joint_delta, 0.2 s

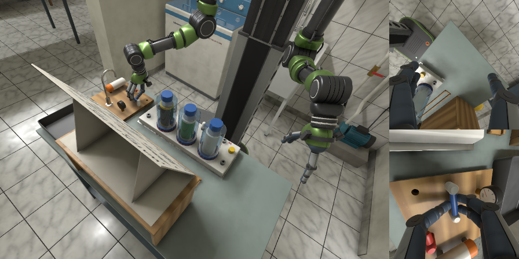R joints 27 -1 79 -7 -91 -28, 427 -383 51, 42 1 -91, 91 2 42, 7, tips 0 -13 143, 12 12 146, -12 12 145. L joints 24 -13 122 -10 -71 -164, 400 382 252, 0 0 -100, 77 64 0, 126, tips 0 75 145, 12 -73 147, -12 -73 147. Torso joints 828. Base. Camera 907 275 750, -57 -32 -76, -60 79 12

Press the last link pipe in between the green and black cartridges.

R500492535501474497493t500517492i500487494m500487494 Lt500500500i500500500m500500500 B500500500
